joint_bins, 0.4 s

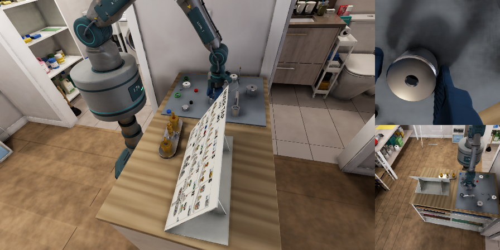R joints 1 54 95 0 31 142, 613 -9 36, 0 0 -100, 61 -80 0, 67. Torso joints 305. Base. Camera 694 -761 615, -23 68 -70, 97 24 -8

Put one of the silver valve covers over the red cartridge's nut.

128 128 128 128 128 128 140 128 128 128 128
